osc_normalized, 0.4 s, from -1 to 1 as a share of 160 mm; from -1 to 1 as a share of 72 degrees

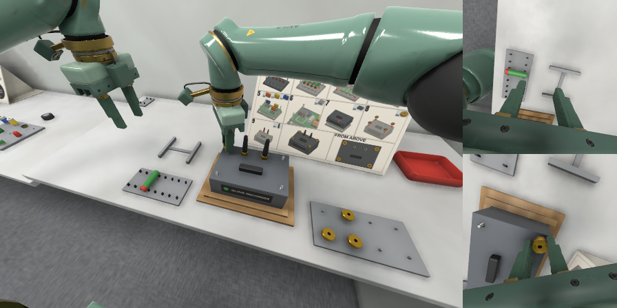R 535 116 915, 0 0 -100, 85 53 0, 23. L 479 342 992, 0 0 -100, 100 0 0, 45. Base. Camera 235 22 1186, 68 19 -70, 27 -96 0

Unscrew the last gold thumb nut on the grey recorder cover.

[0.000, 0.000, 0.000, 0.000, 0.000, 0.476, 0.64, 0.000, 0.000, 0.000, 0.000, 0.000, 0.000, 0.19, 0.000, 0.000, 0.000]
